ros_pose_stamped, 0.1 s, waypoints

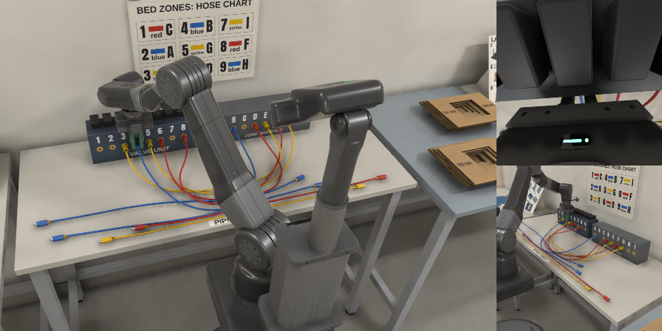R 615 241 66, 0 0 -100, 0 -100 0, 15. Base. Camera -612 331 1006, 71 -28 -65, -33 -94 6
pose: {position: {x: 0.6150, y: 0.2415, z: 0.0658}, orientation: {x: 1.000, y: 0.001, z: 0.001, w: 0.001}}
gripper: {position: 0.0148}
base: {forward: 0.0000, left: 0.0000, turn_left: 0.000}

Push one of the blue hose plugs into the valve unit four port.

pose: {position: {x: 0.6141, y: 0.2418, z: 0.0658}, orientation: {x: 1.000, y: 0.002, z: 0.000, w: 0.001}}
gripper: {position: 0.0248}
base: {forward: -0.0006, left: 0.0000, turn_left: 0.001}
